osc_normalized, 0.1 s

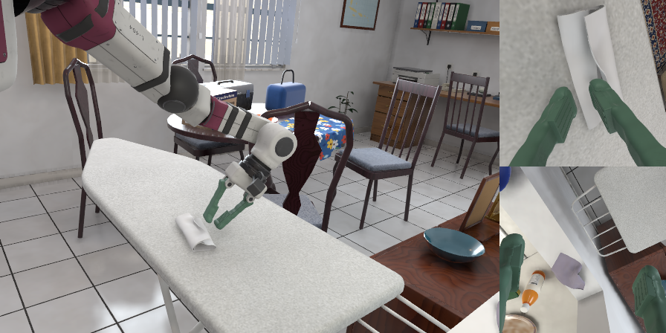R 479 91 1372, 0 0 -100, 0 100 0, 100. L 279 448 914, -54 -27 -80, -69 -40 60, 15. Camera 417 -315 1310, -9 94 -33, 99 12 8

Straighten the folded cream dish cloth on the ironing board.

[0.000, 0.000, 0.000, 0.000, 0.000, 0.000, -1.00, 0.012, 0.010, 0.017, 0.048, -0.082, -0.005, 0.62]
